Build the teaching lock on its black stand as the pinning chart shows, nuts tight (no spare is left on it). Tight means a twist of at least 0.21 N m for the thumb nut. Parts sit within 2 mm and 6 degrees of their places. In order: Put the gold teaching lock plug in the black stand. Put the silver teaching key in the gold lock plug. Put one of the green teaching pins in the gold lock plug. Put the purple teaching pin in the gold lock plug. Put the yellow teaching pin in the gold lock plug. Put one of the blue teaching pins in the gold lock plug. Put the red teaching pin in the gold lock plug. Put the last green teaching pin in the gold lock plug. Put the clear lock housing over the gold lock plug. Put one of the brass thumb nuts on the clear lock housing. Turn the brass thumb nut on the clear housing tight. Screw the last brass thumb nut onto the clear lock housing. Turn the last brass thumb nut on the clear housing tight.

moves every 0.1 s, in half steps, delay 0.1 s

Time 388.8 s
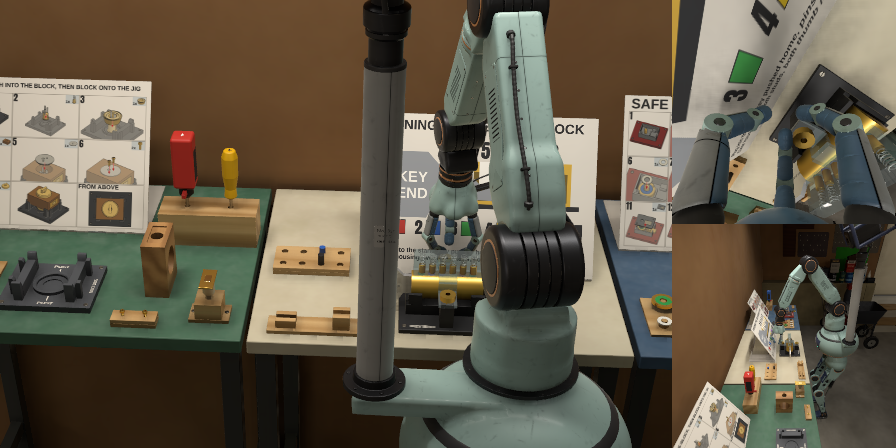C532 R554769667500600507495507400028t500476647i522512646m487510644e562633617

R478500493
R487500487m496501501
R497500486i499501500
R503500488
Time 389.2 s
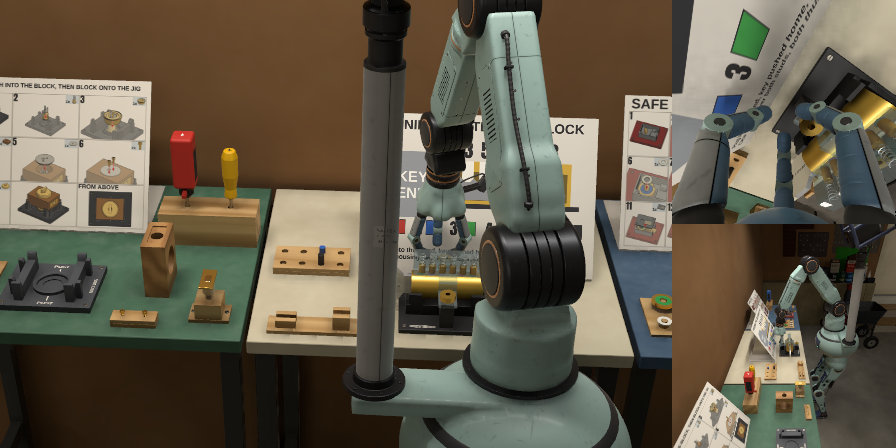C532 R549769665500600507495507400033t500476647i524509646m479512646e559633616

R505500488
R505500486
R503500486i497508501
R501500484i496510501
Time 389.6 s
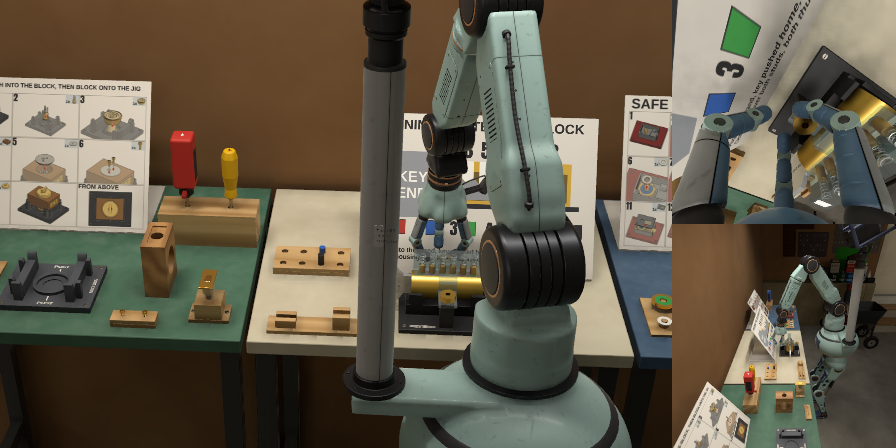C532 R550769663500600507496507400033t500476647i524506646m479512646e560632615

R499500484i495510500
R497500486i493510500
R497500490i491509499
R500500492
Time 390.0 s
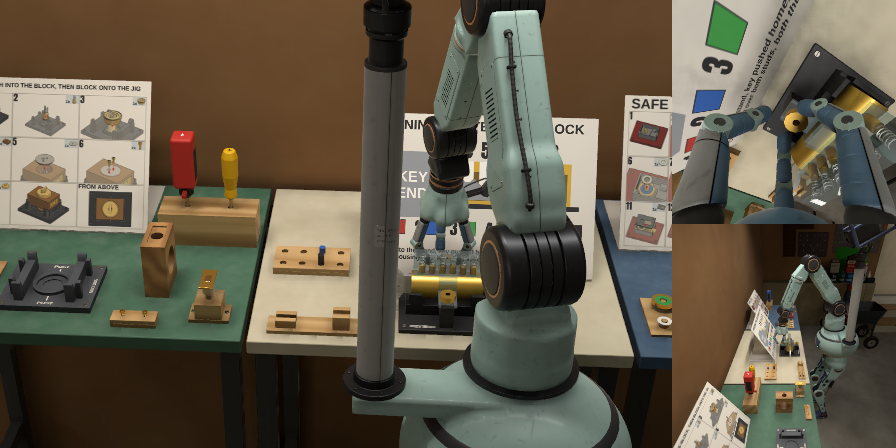C532 R550769661500600507495507400037t500476647i527511648m479512646e560631614

R508500496i489504497
R518500497i490501497
R522500501i491499497
R520500503i498497499
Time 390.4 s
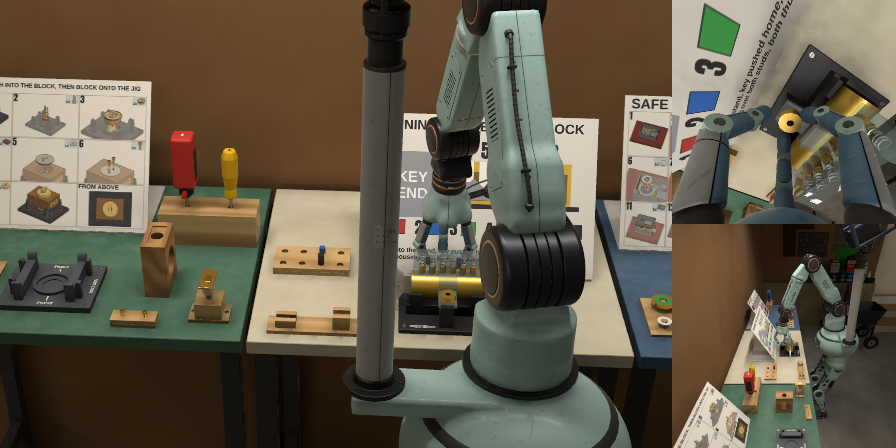C532 R552769660500600507495507400035t500476647i519518646m479512646e561631614

R512502505i503495501
R506502508i505496501
R505502510i504497501m505498499
R505502512m507497499
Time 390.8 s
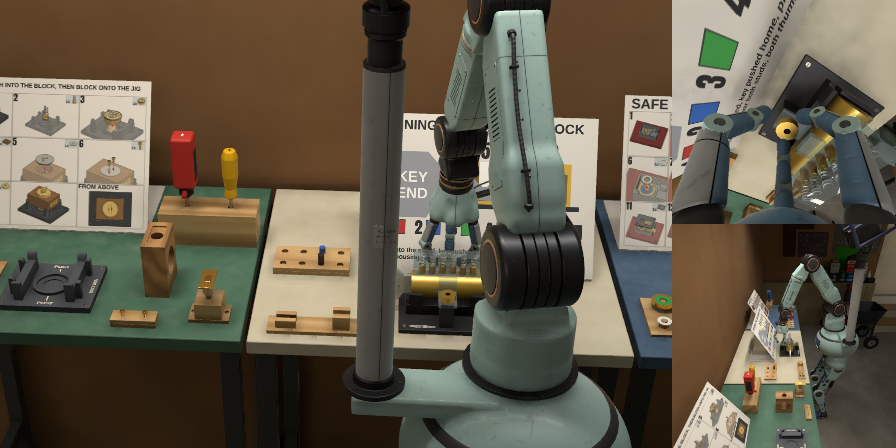C532 R554769661500600507495507400036t500476647i519514646m474515647e562631614

R505502512m508495498
R505502514i501500500m510494498
R509502512m511493497
R511502509m513493497
